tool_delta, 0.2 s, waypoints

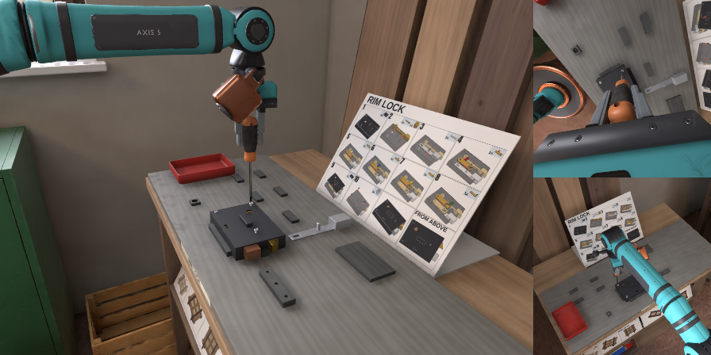R -37 265 799, 0 100 0, 98 0 19, 33. Camera 478, 0 41 91, 100 0 0

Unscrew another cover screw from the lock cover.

R498500501500500500490
